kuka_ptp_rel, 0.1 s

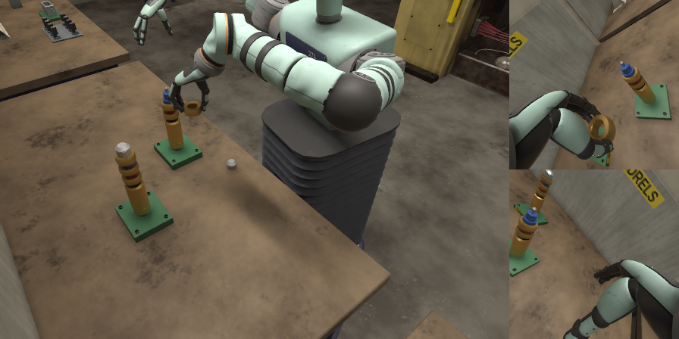R joints 114 110 -84 127 -105 77 -168, 424 -320 269, -1 0 -100, 98 20 -1, 81, tips 13 -10 103, 18 89 104, 3 89 105. L joints 107 61 -70 117 107 -80 73, 463 48 247, -1 1 -100, -82 57 1, 36, tips 13 -15 104, 20 -64 105, 4 -63 105. Torso joints 229. Base. Camera 692 733 705, -37 -63 -68, -87 50 0

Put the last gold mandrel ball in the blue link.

L: PTP_REL {A1 1.93, A2 -4.30, A3 -0.58, A4 -3.56, A5 0.20, A6 -0.78, A7 1.30}
L: GRIP(20.6)
